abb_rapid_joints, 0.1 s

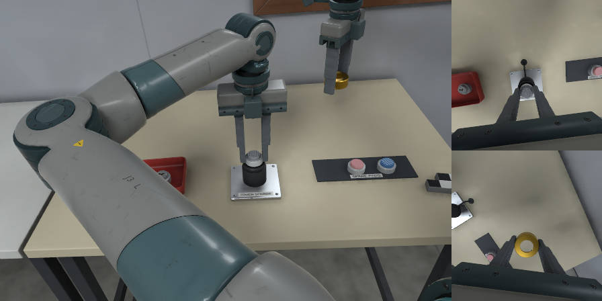R joints 102 23 -96 72 -79 92 -164, 722 -153 129, 0 0 -100, 53 -85 0, 57. L joints 92 30 -85 101 92 -96 53, 600 118 80, 0 0 -100, -31 -95 0, 36. Torso joints 576. Camera 48 327 563, 76 -20 -62, -32 -94 -8
T_ROB_R: MoveAbsJ [102.1,23.5,-96.3,71.9,-79.3,92.0,-164.1], vmax, fine, tool0;
T_ROB_R: g_MoveTo 57.4;
T_ROB_L: MoveAbsJ [91.8,29.9,-84.8,101.1,92.4,-95.7,53.1], vmax, fine, tool0;
T_ROB_L: g_MoveTo 36.0;
Set_torso [576.1];

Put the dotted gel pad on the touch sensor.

T_ROB_R: g_MoveTo 47.4;
T_ROB_L: MoveAbsJ [91.2,30.0,-85.0,101.3,91.8,-95.3,53.1], vmax, fine, tool0;
T_ROB_L: g_MoveTo 26.0;
